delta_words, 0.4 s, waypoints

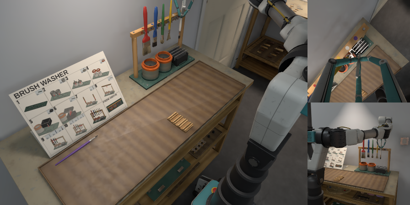R 156 540 1172, -5 100 5, 83 7 -56, 5, tips 0 -8 199, 8 4 199, -9 5 199. Base. Camera 851, 1 72 70, 100 -2 0

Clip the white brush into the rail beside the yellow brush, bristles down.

R left 5 away 6 tipaway 0 close 5t500506498i489496496m512493495 B500500500
